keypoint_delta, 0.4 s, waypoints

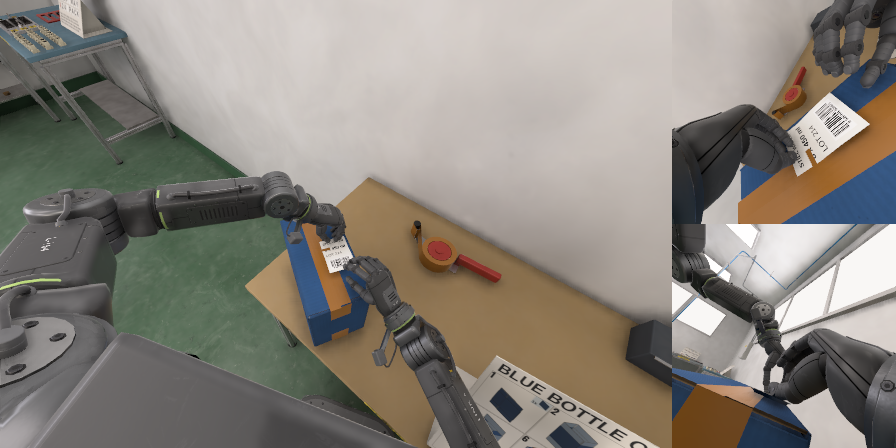R 29 521 272, -69 34 64, -9 -92 39, 23, tips 13 22 104, 17 57 106, 3 57 105, -10 57 102, -23 59 91. L -11 547 382, 2 100 0, -94 2 -33, 6, tips 14 -31 104, 18 -50 105, 3 -50 105, -10 -50 102, -23 -52 92. Base. Head 18 52. Camera 788, 0 79 61, 100 0 0

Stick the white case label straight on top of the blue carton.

R517441453500504499499496502t500500500i500500500m500501500r500500500l500500500 L499505500494501499506501503t496506501i500499500m500500500r500500500l500500500 B500500500
